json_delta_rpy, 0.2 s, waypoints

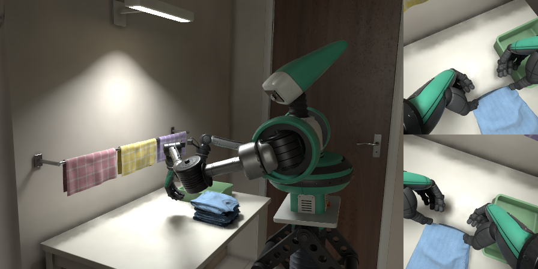R 486 -207 931, -47 42 -77, 83 -9 -55, 26, tips 15 26 124, 21 67 125, 4 68 125, -12 68 121, -28 70 109. L 498 -102 931, -55 -29 -78, -83 9 55, 26, tips 15 -26 124, 21 -68 125, 4 -67 125, -12 -67 122, -27 -69 109. Base. Camera -149 1234 1414, 39 -91 -15, -92 -40 1

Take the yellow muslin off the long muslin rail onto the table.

{"right": {"position": {"x": 6.3, "y": -1.9, "z": 19.9}, "rotation": {"roll": -2.1, "pitch": -8.3, "yaw": 1.6}, "grip": 0.28, "thumb": {"thumb_x": 0.1, "thumb_y": -0.3, "thumb_z": 0.1}, "index": {"index_x": 0.0, "index_y": 0.6, "index_z": 0.4}, "middle": {"middle_x": -0.1, "middle_y": 0.2, "middle_z": 0.8}, "ring": {"ring_x": 0.0, "ring_y": 0.1, "ring_z": 0.0}, "little": {"little_x": 0.0, "little_y": 0.2, "little_z": 0.0}}, "left": {"position": {"x": 7.0, "y": 14.7, "z": 20.2}, "rotation": {"roll": 0.5, "pitch": -8.4, "yaw": 0.0}, "grip": 0.28, "thumb": {"thumb_x": -0.1, "thumb_y": 1.5, "thumb_z": 0.0}, "index": {"index_x": 0.0, "index_y": -0.5, "index_z": -0.4}, "middle": {"middle_x": 0.0, "middle_y": 0.1, "middle_z": 0.0}, "ring": {"ring_x": 0.0, "ring_y": -0.2, "ring_z": 0.0}, "little": {"little_x": 0.1, "little_y": -0.1, "little_z": 0.0}}, "base": {"forward": -0.5, "left": -0.5, "turn_left": 0.0}}
